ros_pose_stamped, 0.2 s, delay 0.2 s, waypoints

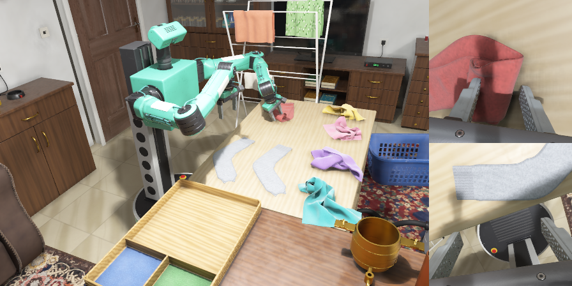R 421 -41 971, -1 0 -100, -19 -98 0, 100. L 552 319 807, 18 38 -91, -41 -81 -42, 50. Base. Camera 1079 -1364 1668, -42 75 -51, 89 46 -7
right_pose: {position: {x: 0.4205, y: -0.0413, z: 0.9710}, orientation: {x: -0.996, y: 0.094, z: 0.003, w: 0.002}}
right_gripper: {position: 0.1005}
left_pose: {position: {x: 0.5515, y: 0.3190, z: 0.8075}, orientation: {x: -0.950, y: 0.225, z: -0.046, w: 0.212}}
left_gripper: {position: 0.0500}
base: {forward: 0.0000, left: 0.0000, turn_left: 0.000}

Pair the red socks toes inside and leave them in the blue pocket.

right_pose: {position: {x: 0.4209, y: -0.0408, z: 0.9710}, orientation: {x: -0.995, y: 0.096, z: 0.002, w: 0.002}}
left_pose: {position: {x: 0.5535, y: 0.3227, z: 0.8030}, orientation: {x: -0.950, y: 0.224, z: -0.046, w: 0.212}}
left_gripper: {position: 0.0448}
base: {forward: 0.0004, left: 0.0000, turn_left: 0.000}
